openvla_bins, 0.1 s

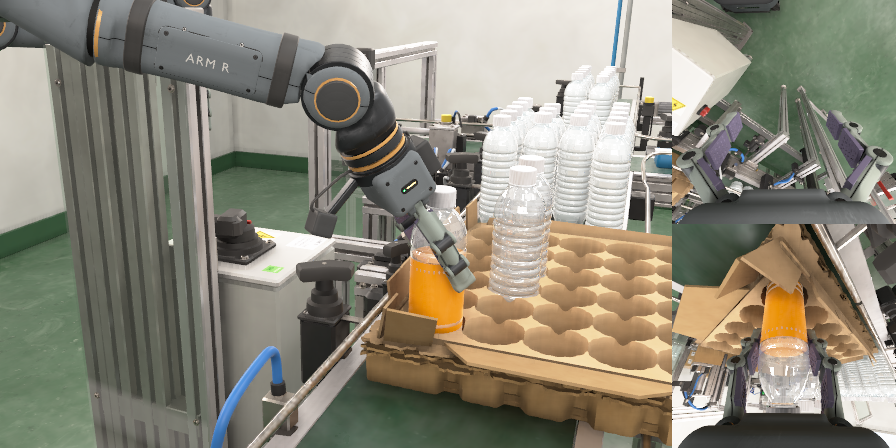R 115 43 742, 50 75 44, -36 -29 89, 53. L -251 -179 1257, 0 95 31, -36 -28 89, 106. Camera 1194, 0 -95 -30

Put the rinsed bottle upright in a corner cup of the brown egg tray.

128 129 128 128 128 128 218 128 128 128 128 128 128 255
